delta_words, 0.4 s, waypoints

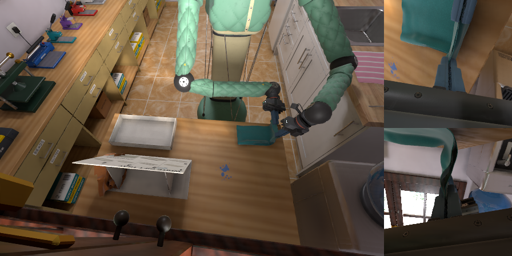R 393 784 508, -11 11 -99, 93 36 -6, 2. L 386 781 430, -41 91 5, 90 41 -10, 2. Base. Camera 868, -4 85 53, 100 5 0

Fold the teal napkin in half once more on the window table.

R left 29 up 15 away 3 tipnear 2 cw 2 tipright 14 close 2 L left 29 up 15 away 2 tipnear 1 tipright 15 close 2 B500500500
